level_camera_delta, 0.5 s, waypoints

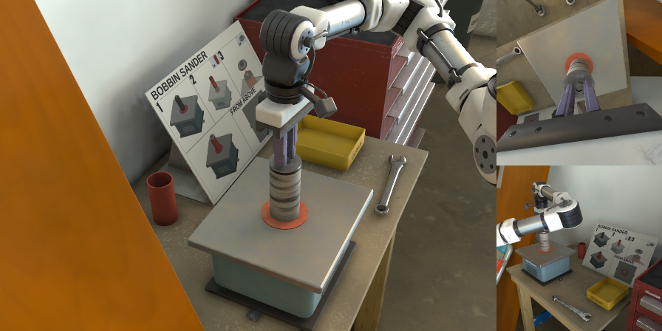R 47 591 795, 0 100 0, -56 0 -83, 18. Base. Camera 877, -2 61 79, 100 3 0

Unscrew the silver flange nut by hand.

R501498500500374500482 B500500500
